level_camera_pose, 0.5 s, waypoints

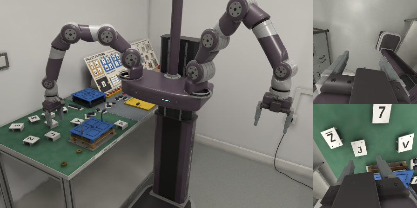R -512 712 1245, 1 100 0, 45 0 89, 68. L 457 494 882, 0 100 0, -88 0 48, 94. Base. Camera 817, 2 43 90, 100 -4 0
R372678561501600500545500589068 L614623471500600500412500548094 B500500500

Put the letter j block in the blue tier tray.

R365693560500600500548500588067
